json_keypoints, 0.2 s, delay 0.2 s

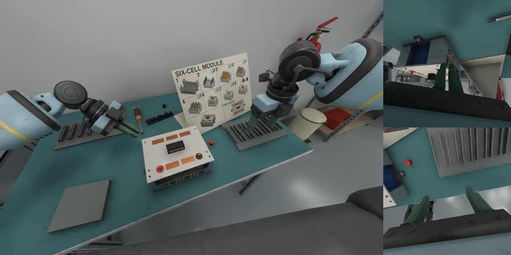R 450 -291 160, 0 0 -100, 21 -98 0, 80. L 524 147 113, -16 -66 -73, 94 -33 9, 8. Base. Head -9 47. Camera 186 -12 477, 67 -10 -73, -15 -99 0
{"right": {"points": [449.7, -291.0, 280.1, 439.2, -242.2, 160.1, 460.0, -340.1, 160.2]}, "left": {"points": [543.9, 226.7, 200.9, 537.5, 142.8, 114.3, 511.4, 152.1, 111.7]}, "base": [0.0, 0.0, 0.000], "head": [-0.151, 0.821]}

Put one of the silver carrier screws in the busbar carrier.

{"right": {"points": [449.8, -291.3, 280.0, 439.2, -242.6, 159.9, 460.1, -340.4, 160.1]}, "left": {"points": [532.5, 237.1, 179.0, 516.7, 129.7, 126.8, 497.4, 134.9, 125.8]}, "base": [0.1, 0.0, 0.000]}
